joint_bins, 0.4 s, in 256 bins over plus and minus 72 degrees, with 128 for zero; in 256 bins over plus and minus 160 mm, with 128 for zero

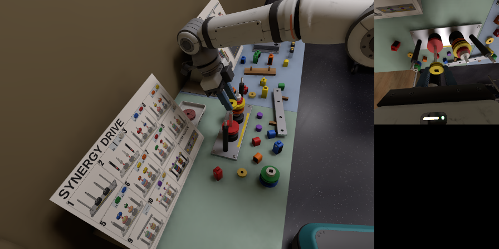R joints 28 53 54 -5 98 -11, 593 -304 174, -42 13 -90, -29 -96 0, 34. Torso joints 471. Camera 621 206 638, 15 -66 -73, -99 -9 -12

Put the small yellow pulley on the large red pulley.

128 129 129 128 126 128 0 128
